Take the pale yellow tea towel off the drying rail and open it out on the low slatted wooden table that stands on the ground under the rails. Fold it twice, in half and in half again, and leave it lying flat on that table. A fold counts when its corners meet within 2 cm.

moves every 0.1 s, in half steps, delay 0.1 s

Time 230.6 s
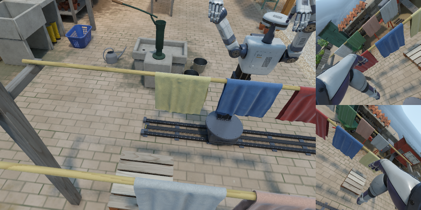C545 R591609551500600500490500401096t515488623i521606624m504606625r487607622l472604602e614628612 L697607528500600500510500599096t515512623i521394624m504394625r487393622l472396602e755618569

hold
B500498500
B500493500
B500486500
B500478500
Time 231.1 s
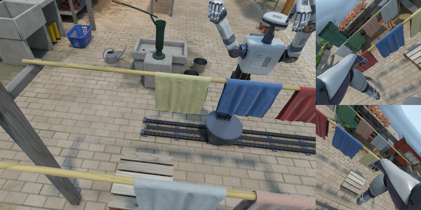C545 R590609551500600500490500401096t515488623i521606624m504606625r487607622l472604602e613628612 L696607528500600500510500599096t515512623i521394624m504394625r487393622l472396602e754618569

B500471500
B500464500
B500458500
B501452500
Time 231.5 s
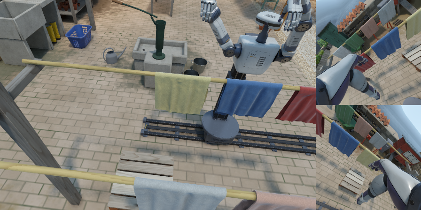C545 R577609553500600500490500401096t515488623i521606624m504606625r487607622l472604602e602628614 L683607530500600500510500599096t515512623i521394624m504394625r487393622l472396602e743618570

B501446500
B500442500
B500437501
B500433501
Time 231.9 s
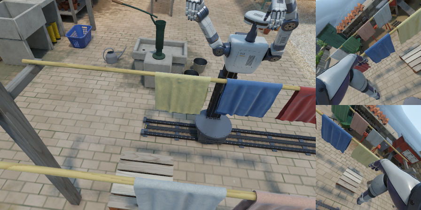C545 R554609554500600500490500401096t515488623i521606624m504606625r487607622l472604602e581628616 L661607532500600500510500599096t515512623i521394624m504394625r487393622l472396602e721618572

B500429500
B501427500
B501425500
B500424500
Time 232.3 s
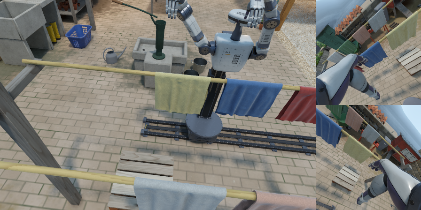C545 R525609558500600500490500401096t515488623i521606624m504606625r487607622l472604602e552628618 L631607535500600500510500599096t515512623i521394624m504394625r487393622l472396602e692618575

B500425500
B500424500
B500425500
B500425500
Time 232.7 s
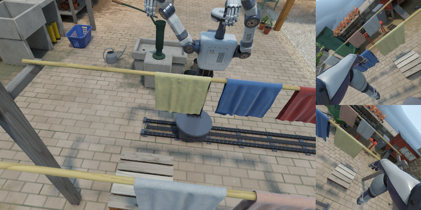C545 R493609561500600500490500401096t515488623i521606624m504606625r487607622l472604602e521628621 L600607538500600500510500599096t515512623i521394624m504394625r487393622l472396602e661618578

B501430501
B501433501
B500436500
B499441500
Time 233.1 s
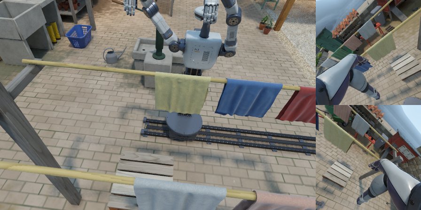C545 R464609563500600500490500401096t515488623i521606624m504606625r487607622l472604602e491628624 L570607541500600500510500599096t515512623i521394624m504394625r487393622l472396602e632618581

B500445500
B501450500
B500456500
B500462500
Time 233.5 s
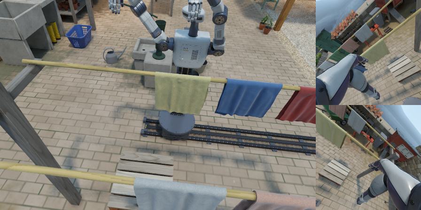C545 R442609566500600500490500401096t515488623i521606624m504606625r487607622l472604602e468628626 L548607544500600500510500599096t515512623i521394624m504394625r487393622l472396602e609618584

B500469500
B500477500
B500485500
B500492500
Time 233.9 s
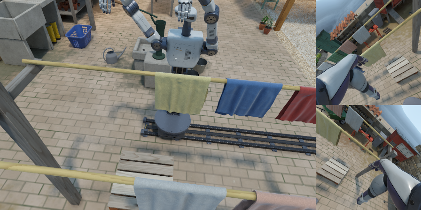C545 R430609567500600500490500401096t515488623i521606624m504606625r487607622l472604602e455628628 L536607544500600500510500599096t515512623i521394624m504394625r487393622l472396602e595618585

hold
hold
hold
hold
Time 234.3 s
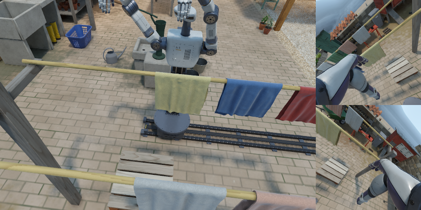C545 R430609567500600500490500401096t515488623i521606624m504606625r487607622l472604602e453628628 L536607544500600500510500599096t515512623i521394624m504394625r487393622l472396602e593618585

hold
hold
hold
hold
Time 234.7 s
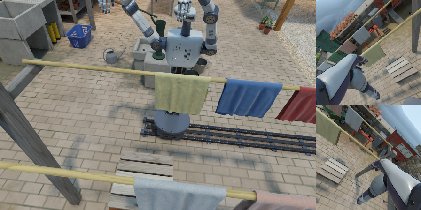C545 R429609567500600500490500401096t515488623i521606624m504606625r487607622l472604602e453628628 L536607545500600500510500599096t515512623i521394624m504394625r487393622l472396602e594618585

hold
R502502500 L502502500
R500508500e500508500 L500508500e500508500
R498518500e500518500 L498516500e498518500
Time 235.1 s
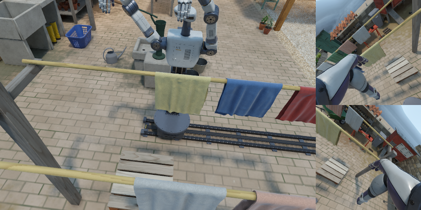C545 R430609567500600500490500401096t515488623i521606624m504606625r487607622l472604602e453628628 L536607544500600500510500599096t515512623i521394624m504394625r487393622l472396602e594618585

R498528500e502528498 L498526500e496530502
R500536500e502536498 L500536500e498538502
R500544500e500544500 L500546500e502544500
R500552500e496552506 L502554500e510546496
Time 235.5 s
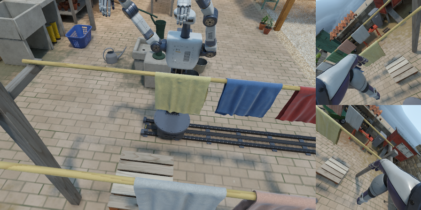C545 R429615567500600500490500401096t515488623i521606624m504606625r487607622l472604602e452633628 L536613545500600500510500599096t515512623i521394624m504394625r487393622l472396602e594623585

R500560500e488558512 L500562500e520546489
R500556500e492554508 L500556500e514546494
R500550500e498548504 L500548500e504546498
R500546500e502546500 L500544500e498546502
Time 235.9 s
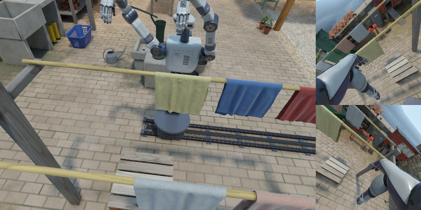C545 R430625567500600500490500401096t515488623i521606624m504606625r487607622l472604602e451643630 L536624544500600500510500599096t515512623i521394624m504394625r487393622l472396602e596632584

R500546500e500548500 L500546500e500548500
R500544500e500546498 L500546500e498548500
R500546500e500546500 L500546500e502546500
R500546500e500546500 L500546500e500546500
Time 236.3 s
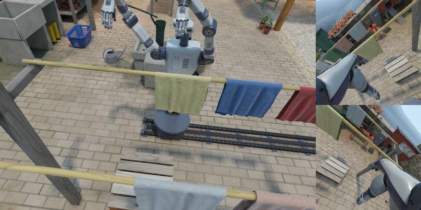C545 R429634567500600500490500401096t515488623i521606624m504606625r487607622l472604602e451652630 L536632545500600500510500599096t515512623i521394624m504394625r487393622l472396602e596640584

R500546500e500546500 L500546500e500546500
R500544500e502544498 L500544500e498546502
R500548500e500546500 L500548500e502546500
R500548500e500548500 L500546500e500548500
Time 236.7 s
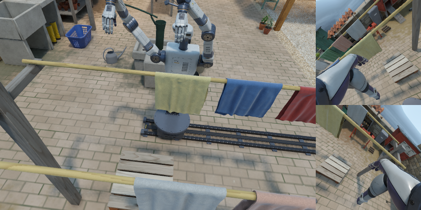C545 R430643567500600500490500401096t515488623i521606624m504606625r487607622l472604602e451661630 L536641544500600500510500599096t515512623i521394624m504394625r487393622l472396602e596649584

R500546500e500546498 L500546500e498548500
R500546500e500546500 L500546500e500548500
R500546500e502546500 L500546500e500546500
R500548500e500548502 L502548500e502546500
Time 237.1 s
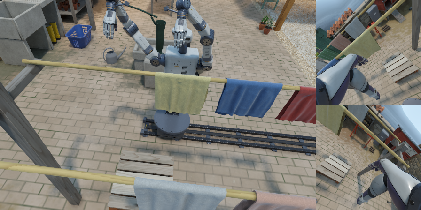C545 R429652567500600500490500401096t515488623i521606624m504606625r487607622l472604602e451669630 L536650545500600500510500599096t515512623i521394624m504394625r487393622l472396602e596658584

R500546500e500548500 L500548500e500548500
R500548500e500548500 L500548500e500548500
R500546500e500548498 L500546500e498548500
R500546500e502546498 L500544500e496548502
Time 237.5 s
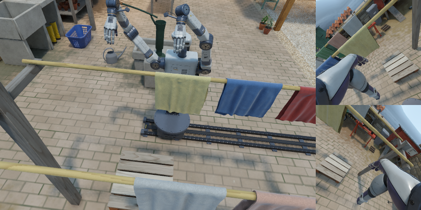C545 R430661567500600500490500401096t515488623i521606624m504606625r487607622l472604602e451679630 L536659544500600500510500599096t515512623i521394624m504394625r487393622l472396602e596667584

R500546500e502546498 L500544500e498548502
R500548500e500546500 L500548500e500546500
R500546500e500548500 L500548500e502548500
R500546500e500546500 L500548500e500548500
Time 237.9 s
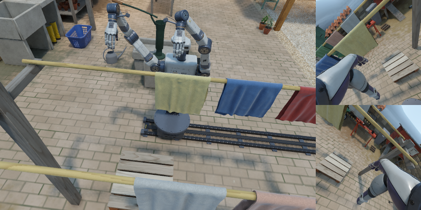C545 R429670567500600500490500401096t515488623i521606624m504606625r487607622l472604602e451687630 L536668545500600500510500599096t515512623i521394624m504394625r487393622l472396602e596676584

R500544500e504544496 L500544500e496548502
R500540500e508540492 L500538500e486550506
R500530500e510534488 L500530500e480544511
R500520500e508522492 L500520500e486530506
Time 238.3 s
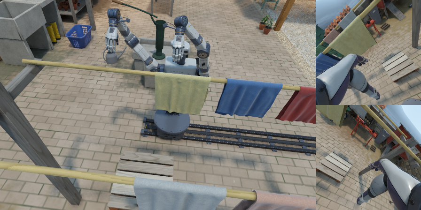C545 R429678567500600500490500401096t515488623i521606624m504606625r487607622l472604602e452696629 L536676544500600500510500599096t515512623i521394624m504394625r487393622l472396602e595685584

Re502512496 Le496514502
hold
L500502500
R500502500
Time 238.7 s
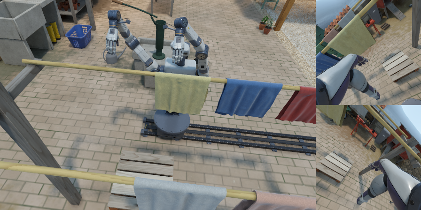C545 R430679567500600500490500401096t515488623i521606624m504606625r487607622l472604602e453699628 L536678545500600500510500599096t515512623i521394624m504394625r487393622l472396602e593689586

hold
hold
R502510490496500500500t500509501i500491501m500491500r500491500l500493504 L520512483490500500500t500491501i500509501m500509500r500510500l500507504
R505520482490500500500t500512501i500488501m500488500r500488500l500491505 L539524467480500503500t500489501i500512501m500512500r500512500l500509505
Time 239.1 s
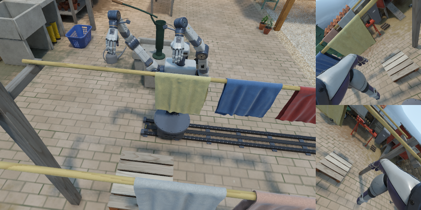C545 R430680567500600500490500401096t515488623i521605624m504606625r487606622l472604602e453699628 L536678544500600500510500599096t515512623i521395624m504394625r487394622l472396602e593689585

R509528476486500502500t500514501i500487500m500488500r500488500l501491504 L555534452474500505500t500486501i500513500m500512500r500512500l501509504
R513530472484500502500t500512500i500489500m500488500r500488500l501490504 L561538448470500505500t500488500i500511500m500512500r500512500l501510504
R513538466482500503500t500512500i500488500m500488500r500488500l500492502 L574546436464500503500t500488500i500512500m500512500r500512500l500508502e637512470
R513548456476500501500t500512500i500488500m500488500r500488500l500484501 L590556421458500503500t500488500i500512500m500512500r500512500l500516501e653526474
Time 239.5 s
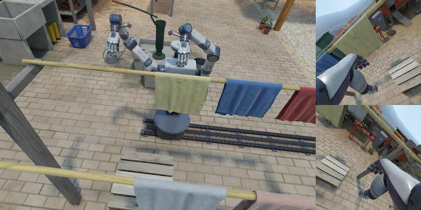C545 R431684562499600492490492401072t515504625i521589625m504591625r488591622l473593608e447704634 L544683536498599485510515598072t515496625i521411625m504409625r488409622l473407608e614688579

R517554452474500503500t500511500i500489500m500488500r500488500l500488500 L602564411454500505500t500489500i500511500m500512500r500512500l500512500e657542476
R519556449472500503500t500505500i500498500m500499500r500494500l500495500 L607566407452500505500t500496500i500502500m500501500r500506500l500505500e651556478
R519556449474500503500t501518497i500491499m500496499r500496500l500498500 L607568407450500505500t501482497i500509499m500504499r500504500l500502500e642566482
R517554450474500503500t500503500i500498500m500496500r500498500l500499500 L601570409450500505500t500497500i500502500m500503500l500501500e632574484
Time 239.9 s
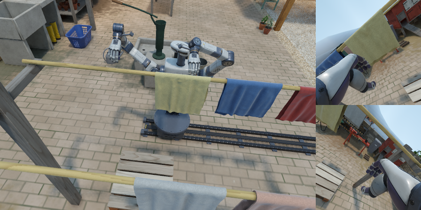C545 R434695552497597475490475404046t515517624i521577625m504579625r488577622l472578609e438715639 L565695517495588453508547588046t515483624i521423625m504421625r488423622l472422609e643695574

R515556452474500503500t501511498i500491499m500493499 L592570413448500505500t500493499i500506500m500505500e618582487
R517556450472500503500t499494501i500502500m500498500 L582572418444500506500t499506501i500498500m500502500e602586485
R517556450472500503500 L562568432444500506500
R517556450474500503500 L541564447442500506500
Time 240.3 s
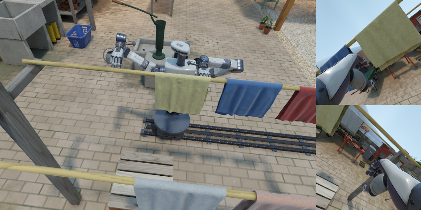C545 R438705542495591458491458410034t515524624i521572625m504573625r488575622l472577609e431728641 L582707500492567426506575566036t515478624i521427625m504426625r488425622l472423609e665710572

R517558450474500503500 L517558462442500506500
R515558450474500503500 L499554472442500506500
R515558450474500503500 L491550478442500506500e493550448
R517558450474500503500 L487546480440500506500e482548444
